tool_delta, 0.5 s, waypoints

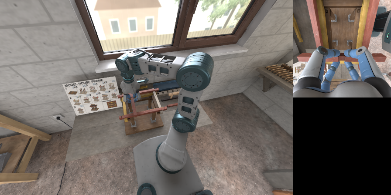R -95 509 397, 0 100 0, -52 0 -86, 27, tips 0 -21 156, 21 0 157, 0 24 157, -24 0 157. Base. Head -14 52. Camera 819, 0 78 62, 100 0 0

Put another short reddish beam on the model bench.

R637369497501501539485t500505498i488499494m502490495r510499496 B500500500 E500500
